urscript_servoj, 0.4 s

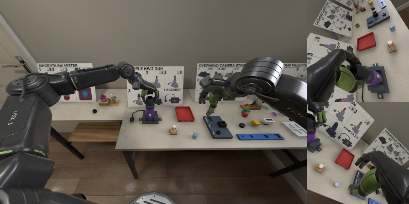R joints 86 42 -63 118 -114 95 -123, 467 -123 250, 1 0 -100, 98 21 1, 56, tips 15 11 124, 23 82 125, 6 82 125, -10 40 66, -22 39 60. L joints 99 46 -97 92 103 -54 -12, 539 145 170, -1 1 -100, -57 82 1, 36, tips 15 -22 124, 23 -72 125, 6 -73 125, -10 -40 63, -21 -39 57. Torso joints 356. Base. Camera 105 20 553, 73 18 -66, 23 -97 0
servoj([1.5071, 0.7325, -1.0928, 2.0649, -1.9873, 1.6528, -2.1440]) # right
rq_move(107) # right
set_thumb([0.015, 0.011, 0.124]) # right
set_index([0.023, 0.082, 0.125]) # right
set_middle([0.006, 0.082, 0.125]) # right
set_ring([-0.010, 0.040, 0.066]) # right
set_little([-0.022, 0.039, 0.060]) # right
servoj([1.7280, 0.8022, -1.6897, 1.6095, 1.7957, -0.9343, -0.2018]) # left
rq_move(160) # left
set_thumb([0.015, -0.022, 0.124]) # left
set_index([0.023, -0.072, 0.125]) # left
set_middle([0.006, -0.073, 0.125]) # left
set_ring([-0.010, -0.040, 0.063]) # left
set_little([-0.021, -0.039, 0.057]) # left
set_torso([0.356])
set_base([0.000, 0.000, 0.0000])

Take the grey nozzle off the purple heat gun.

servoj([1.5109, 0.7316, -1.0911, 2.0627, -1.9839, 1.6556, -2.1450]) # right
set_index([0.023, 0.083, 0.125]) # right
set_little([-0.021, 0.039, 0.060]) # right
servoj([1.9103, 0.7634, -1.9022, 1.8263, 1.2931, -0.9604, 0.8805]) # left
rq_move(200) # left
set_thumb([0.018, -0.052, 0.114]) # left
set_index([0.022, -0.054, 0.121]) # left
set_middle([0.006, -0.055, 0.120]) # left
set_ring([-0.010, -0.041, 0.058]) # left
set_little([-0.021, -0.039, 0.054]) # left
set_torso([0.354])
